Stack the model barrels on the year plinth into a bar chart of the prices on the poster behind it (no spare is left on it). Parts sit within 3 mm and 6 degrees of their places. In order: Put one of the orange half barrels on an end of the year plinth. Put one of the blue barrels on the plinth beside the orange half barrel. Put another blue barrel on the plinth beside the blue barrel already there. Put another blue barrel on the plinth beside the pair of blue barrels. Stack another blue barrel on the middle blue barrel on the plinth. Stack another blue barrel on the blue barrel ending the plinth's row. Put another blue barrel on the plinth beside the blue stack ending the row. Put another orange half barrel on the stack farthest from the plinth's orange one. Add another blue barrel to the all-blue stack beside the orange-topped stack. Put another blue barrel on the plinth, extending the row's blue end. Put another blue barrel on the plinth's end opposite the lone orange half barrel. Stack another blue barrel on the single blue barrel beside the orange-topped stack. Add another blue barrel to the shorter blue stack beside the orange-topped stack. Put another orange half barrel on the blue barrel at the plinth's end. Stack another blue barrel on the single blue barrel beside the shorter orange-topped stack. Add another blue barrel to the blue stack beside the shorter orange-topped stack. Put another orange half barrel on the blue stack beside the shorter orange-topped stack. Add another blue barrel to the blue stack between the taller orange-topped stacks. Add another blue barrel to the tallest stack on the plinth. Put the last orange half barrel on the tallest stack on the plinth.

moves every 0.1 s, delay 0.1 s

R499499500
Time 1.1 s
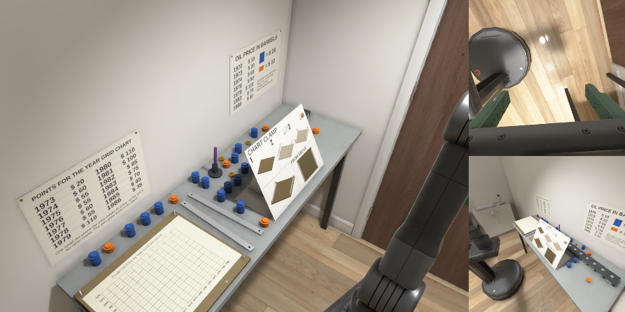C539 R684690431500600500581500559110e615594381

B502498501
B506492505
B513483510
B520474515
R499501502 B525467520
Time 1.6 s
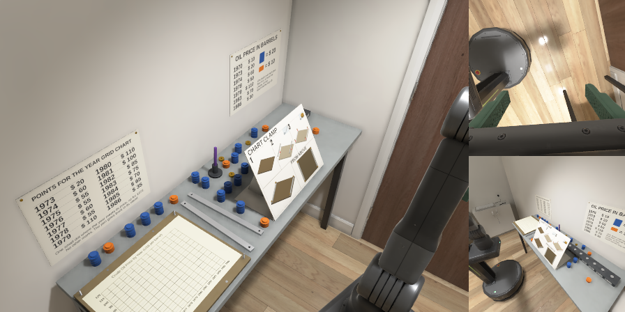C539 R684690439499600501580500560110e616595385

B530461524
B535456527
B538452529
B540450531
B541448532
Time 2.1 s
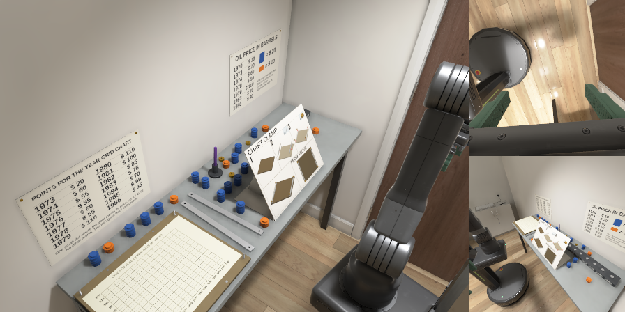C539 R682690475499600500573500568110e620594413

B541448532
B540450531
B538452529
B535456527
B530462524
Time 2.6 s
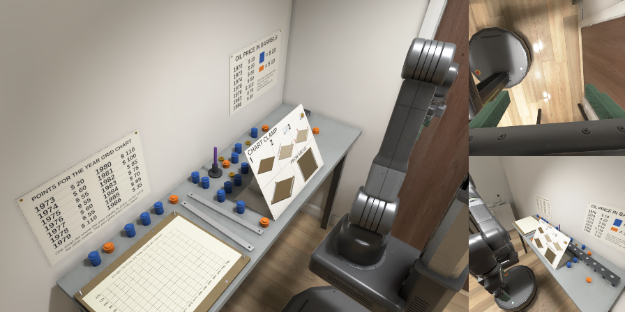C539 R674690517499600500565500576110e620594448

B525468520
B519475515
B513483510
B507491505
hold
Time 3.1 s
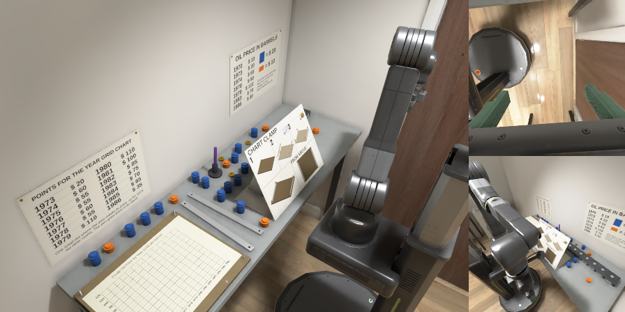C539 R669691538499600500560500580110e618594469

hold
hold
hold
hold
hold
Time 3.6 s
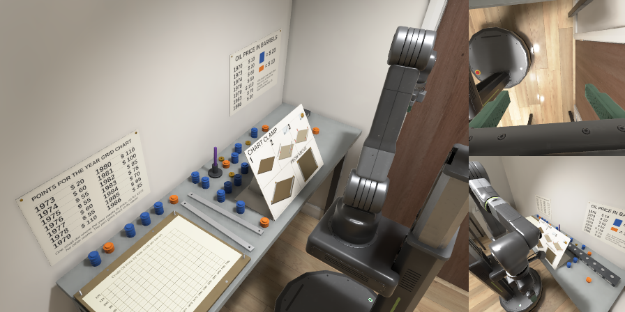C539 R669690538499600500560500580110e618594470

R498500500500500500460
R493504506501500500460
R487509514501500501460
R479514525501500502460
R473519534502500503470
R470522540503500503500
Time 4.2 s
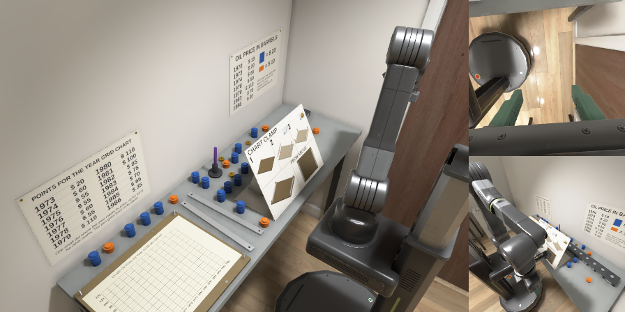C539 R664694545498600501560500580070e618596474

R469524542503500503500
R468524541503500503500
R468523541503500503500
R469523541503500503500
R470523542503500504500
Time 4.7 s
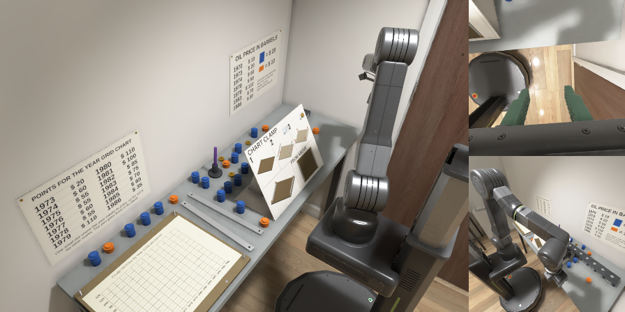C539 R647707567492600505560501580050e617602491

R472524542503500504500
R472525542503500503500
R470526542504500503500
R468525541504500503500
R469526540503500503500
